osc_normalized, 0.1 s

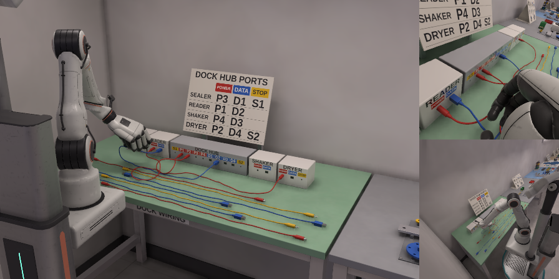R 555 57 79, 36 3 -93, 9 -100 0, 8, tips 24 46 155, 25 88 157, 9 62 105, -14 57 93, -31 56 85. Base. Camera -1096 -972 831, 87 36 -35, 38 -92 -1

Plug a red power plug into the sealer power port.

[-0.012, 0.072, 0.002, -0.012, 0.034, 0.110, 0.89, 0.000, 0.000, 0.000, 0.000, 0.000, 0.000, 0.000, 0.000, 0.000, 0.000, 0.000, 0.000, 0.000, 0.000, 0.000, 0.000, 0.000, 0.000]
